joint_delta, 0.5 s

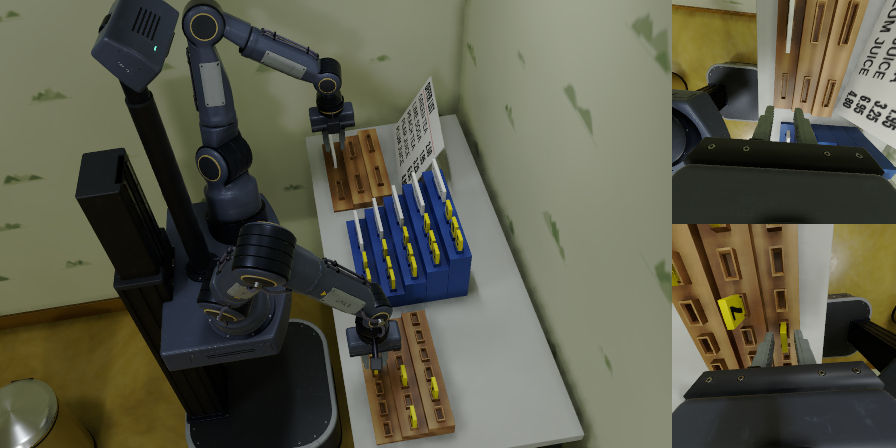R joints 23 21 5 124 -38 35 -77, 346 -314 56, 0 0 -100, -100 0 0, 28. L joints -36 5 -40 120 -20 57 -83, 344 268 184, 0 0 -100, 100 0 0, 28. Torso joints 504. Base. Camera 267 -1039 1370, 3 66 -75, 99 -13 -8

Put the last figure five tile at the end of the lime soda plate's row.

R498515491502486483512500 B500500500
